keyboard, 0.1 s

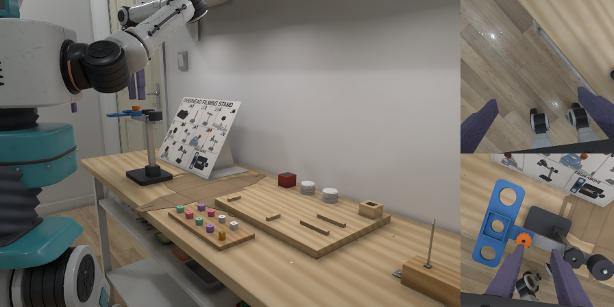R -325 68 1176, 2 100 1, 76 -1 -65, 43. L -633 113 1202, 0 100 0, 100 0 6, 128. Base. Camera 359, 0 23 97, 100 1 0

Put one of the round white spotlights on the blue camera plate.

R> d19 r3 s18 e4 z27
